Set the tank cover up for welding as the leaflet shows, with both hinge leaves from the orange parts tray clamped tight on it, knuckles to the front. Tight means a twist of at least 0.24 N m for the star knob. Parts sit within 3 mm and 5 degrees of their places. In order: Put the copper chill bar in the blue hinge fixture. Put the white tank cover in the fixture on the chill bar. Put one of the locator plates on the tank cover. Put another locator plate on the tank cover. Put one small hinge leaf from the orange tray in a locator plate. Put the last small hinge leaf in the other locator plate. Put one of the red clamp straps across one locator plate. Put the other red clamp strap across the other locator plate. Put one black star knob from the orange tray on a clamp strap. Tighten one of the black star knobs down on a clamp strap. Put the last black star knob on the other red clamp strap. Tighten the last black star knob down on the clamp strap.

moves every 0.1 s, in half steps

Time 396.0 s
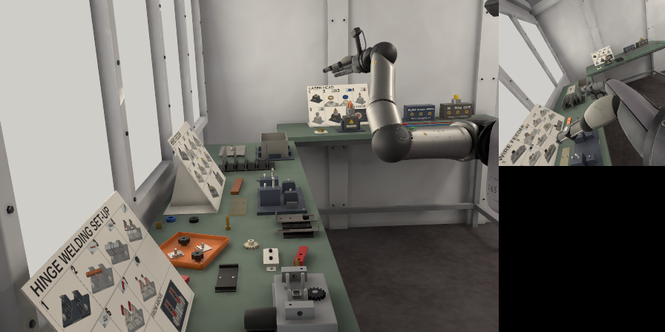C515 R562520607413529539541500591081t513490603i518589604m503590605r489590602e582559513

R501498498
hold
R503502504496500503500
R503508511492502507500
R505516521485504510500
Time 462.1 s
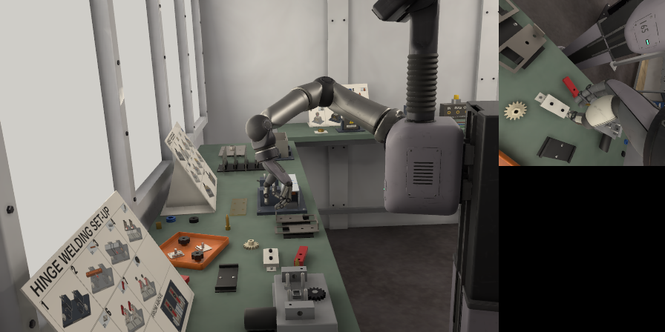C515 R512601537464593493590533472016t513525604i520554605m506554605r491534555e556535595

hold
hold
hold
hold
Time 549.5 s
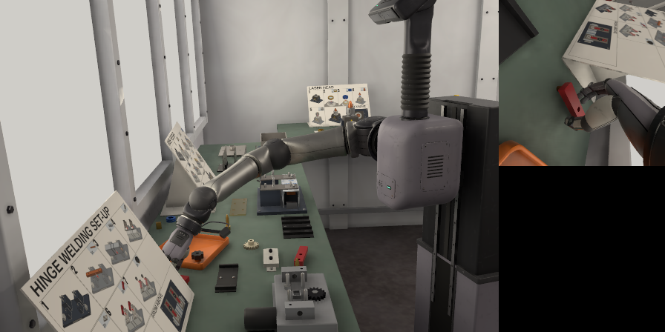C515 R446633503463592513466500406038t513514605i520564605m505565606r492534556e517577574

hold
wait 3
Rt500510500i500492501m500491500
Rt500513500i500489501m500487500
Ri500488500
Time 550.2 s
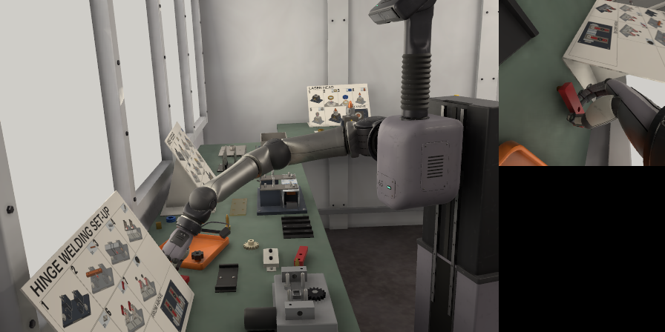C515 R446633503463592513466500406021t513523605i520557606m505556606r492534556e517577574

Rt500510497i500495498m500495498r500500499
Rt502521492i499491496m499490495r500500498
Rt504532484i498486494m499485492r500500497
R503490499t504533483i498484494m499483492
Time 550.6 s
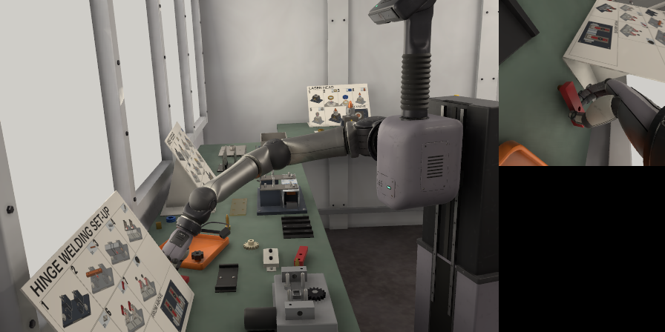C515 R446633503463592513466500406016t513526604i520555605m505555605r492534554e517577574

R503476499t504533483i498483493m500483491r500500498e500498504
R503450499r500500498
R503420499r500500498
R505394498i496484494r500500498
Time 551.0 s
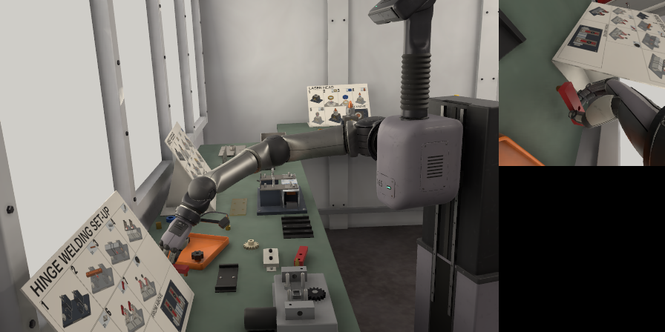C515 R446624503463592513466500406016t513526604i521554605m508555605r492534551e517574575

R514378499500498500500t504531484i496485495m497483492r500500498e498448517
R538382498500492500500t504530485m497484492r500500498e501452528
R569398499500484500500e510462549
R590428498500480500500t503529486i498485495r500501498
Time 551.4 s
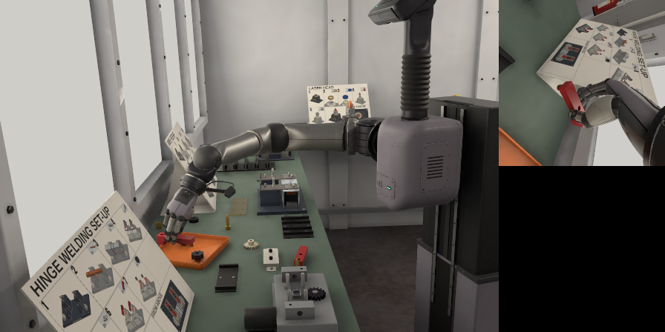C515 R453605503463592511471500404016t514526604i520555605m507555605r492534549e517566580

R591454499500478500500
R583476497501480498500m498485493
R576488498501482498500t502528487r500501499
R572492498500482500500e513502534
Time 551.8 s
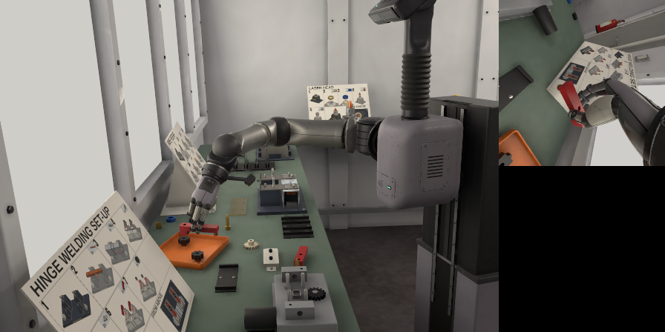C515 R466601503462592507482500402016t514526604i520555605m506555605r492535547e520563588

R572494498500482500500r500501499e512504529
R558494497500486500500
R535496498
R515496497
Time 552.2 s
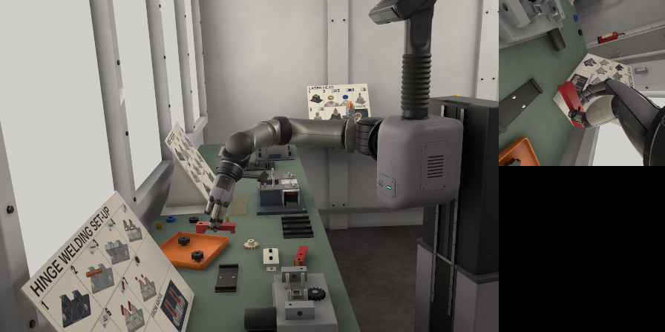C515 R476601503461592503490500400016t514526604i520555605m506555605r492536546e521563593

hold
hold
B500500499
B499498492
B497495480
